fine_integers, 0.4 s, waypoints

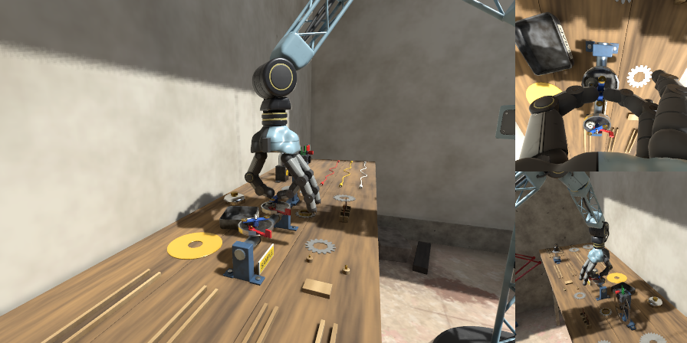R 709 -225 108, -1 0 -100, -80 60 1, 6, tips 0 -16 158, 30 94 176, 0 13 160, -30 95 176. Camera 897 352 303, -23 -95 -21, -97 24 -3
70947,-22459,10809,14009,-28039,-74,592,0,-1609,15768,3034,9411,17601,0,1313,16025,-3035,9457,17614

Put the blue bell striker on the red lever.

70969,-22458,9742,14214,-28007,-153,0,0,-1225,15538,3034,9472,17591,0,458,15571,-3034,9613,17581
